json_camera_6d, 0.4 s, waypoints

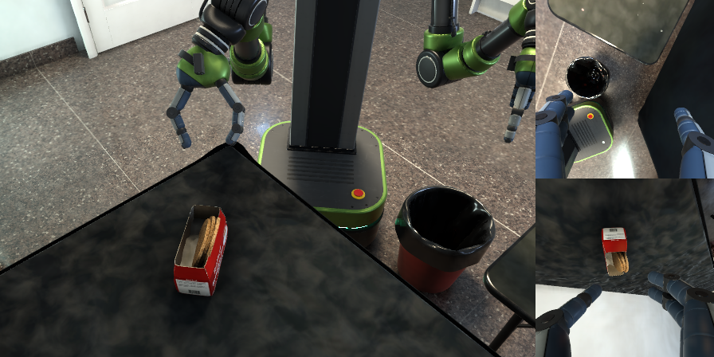R -101 -70 783, 7 100 5, 100 -7 -5, 60, tips 0 -39 146, 12 38 147, -12 38 147. L 516 -126 957, 4 79 62, -51 55 -67, 126, tips 0 75 145, 12 -74 147, -12 -74 147. Camera 704, 0 -70 -72
{"right": {"position": [-0.101, -0.070, 0.783], "rotation": [0.051, -0.052, 0.997, 0.996, -0.068, -0.055], "gripper": 0.060, "thumb": [0.000, -0.039, 0.146], "index": [0.012, 0.038, 0.147], "middle": [-0.012, 0.038, 0.147]}, "left": {"position": [0.516, -0.126, 0.957], "rotation": [0.862, 0.284, -0.420, -0.505, 0.550, -0.665], "gripper": 0.126, "thumb": [0.000, 0.075, 0.145], "index": [0.012, -0.074, 0.147], "middle": [-0.012, -0.074, 0.147]}}

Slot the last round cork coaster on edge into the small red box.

{"right": {"position": [-0.100, -0.076, 0.786], "rotation": [0.055, -0.044, 0.998, 0.996, -0.066, -0.058], "gripper": 0.060, "thumb": [0.000, -0.039, 0.146], "index": [0.012, 0.038, 0.147], "middle": [-0.012, 0.038, 0.147]}, "left": {"position": [0.516, -0.126, 0.957], "rotation": [0.862, 0.284, -0.420, -0.505, 0.550, -0.665], "gripper": 0.126, "thumb": [0.000, 0.075, 0.145], "index": [0.012, -0.074, 0.147], "middle": [-0.012, -0.074, 0.147]}}
